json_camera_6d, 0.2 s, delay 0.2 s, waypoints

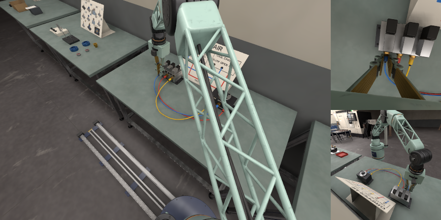R -42 -290 1021, 0 57 82, 77 53 -37, 14. Base. Camera 731, 0 -58 -82
{"arm": {"position": [-0.042, -0.290, 1.021], "rotation": [0.642, -0.627, 0.441, 0.767, 0.528, -0.365], "gripper": 0.014}, "base": [0.000, 0.000, 0.000]}

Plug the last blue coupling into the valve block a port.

{"arm": {"position": [-0.043, -0.290, 1.021], "rotation": [0.636, -0.633, 0.441, 0.772, 0.517, -0.370], "gripper": 0.034}, "base": [0.000, 0.000, 0.000]}
